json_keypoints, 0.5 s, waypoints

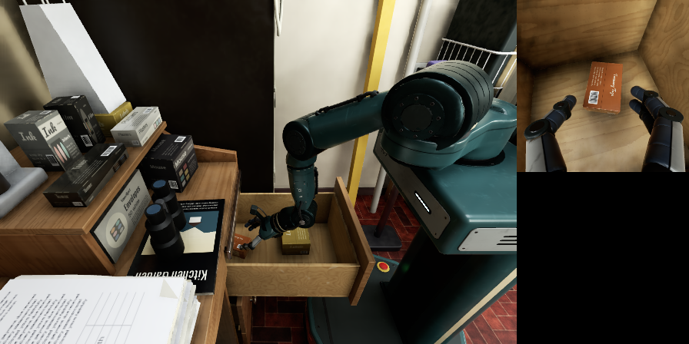R 473 -101 78, 75 -15 -64, -20 -98 0, 66, tips 0 -41 122, 10 40 123, -10 40 123. Camera 401 395 709, 4 -80 -60, -100 -2 -3
{"arm": {"points": [382.7, -82.9, 155.3, 481.1, -58.7, 77.9, 464.2, -143.3, 78.0], "thumb": [0.0, -40.5, 122.3], "index": [9.7, 40.2, 123.0], "middle": [-9.7, 40.0, 123.3]}}

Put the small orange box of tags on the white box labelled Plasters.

{"arm": {"points": [414.3, -88.0, 105.7, 516.5, -55.3, 28.1, 490.3, -164.0, 28.4], "thumb": [0.0, -53.5, 122.3], "index": [9.7, 52.5, 123.0], "middle": [-9.7, 53.0, 123.3]}}
